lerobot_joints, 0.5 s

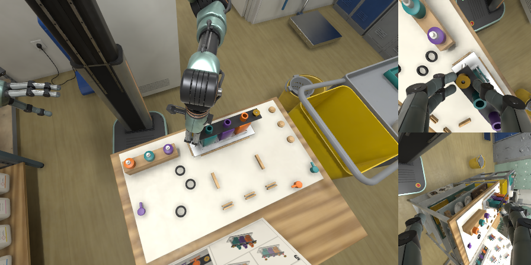R joints -42 8 136 55 -90 -83, 188 -76 196, -3 76 -65, 1 65 76, 126, tips 0 -75 146, 12 74 147, -12 74 147. L joints -16 40 121 38 -98 -8, 335 356 153, 0 0 -100, -89 45 0, 27, tips 0 22 146, 12 -21 147, -12 -21 147. Torso joints 945. Base. Camera 552 303 692, -37 11 -92, 17 98 5
{"right_j1.pos": -42.1, "right_j2.pos": 8.1, "right_j3.pos": 136.0, "right_j4.pos": 55.2, "right_j5.pos": -89.8, "right_j6.pos": -82.9, "right_grip.pos": 100, "right_thumb_x.pos": 0.0, "right_thumb_y.pos": -74.9, "right_thumb_z.pos": 145.6, "right_index_x.pos": 11.5, "right_index_y.pos": 73.7, "right_index_z.pos": 146.7, "right_middle_x.pos": -11.5, "right_middle_y.pos": 73.7, "right_middle_z.pos": 146.7, "left_j1.pos": -16.4, "left_j2.pos": 39.6, "left_j3.pos": 120.7, "left_j4.pos": 38.0, "left_j5.pos": -97.5, "left_j6.pos": -7.8, "left_grip.pos": 21, "left_thumb_x.pos": 0.0, "left_thumb_y.pos": 22.4, "left_thumb_z.pos": 145.8, "left_index_x.pos": 11.5, "left_index_y.pos": -21.2, "left_index_z.pos": 146.7, "left_middle_x.pos": -11.5, "left_middle_y.pos": -21.4, "left_middle_z.pos": 146.5, "t1.pos": 945.0, "forward.pos": 0.0, "left.pos": 0.0, "turn_left.pos": 0.0}

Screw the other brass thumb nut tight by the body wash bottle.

{"right_j1.pos": -42.1, "right_j2.pos": 8.1, "right_j3.pos": 136.0, "right_j4.pos": 55.2, "right_j5.pos": -89.8, "right_j6.pos": -82.9, "right_grip.pos": 100, "right_thumb_x.pos": 0.0, "right_thumb_y.pos": -74.9, "right_thumb_z.pos": 145.6, "right_index_x.pos": 11.5, "right_index_y.pos": 73.6, "right_index_z.pos": 146.8, "right_middle_x.pos": -11.5, "right_middle_y.pos": 73.6, "right_middle_z.pos": 146.8, "left_j1.pos": -16.2, "left_j2.pos": 38.8, "left_j3.pos": 120.7, "left_j4.pos": 37.3, "left_j5.pos": -98.1, "left_j6.pos": 58.5, "left_grip.pos": 21, "left_thumb_x.pos": 0.0, "left_thumb_y.pos": 22.0, "left_thumb_z.pos": 145.2, "left_index_x.pos": 11.5, "left_index_y.pos": -20.9, "left_index_z.pos": 146.7, "left_middle_x.pos": -11.5, "left_middle_y.pos": -21.0, "left_middle_z.pos": 146.4, "t1.pos": 945.0, "forward.pos": 0.0, "left.pos": -0.1, "turn_left.pos": 0.0}
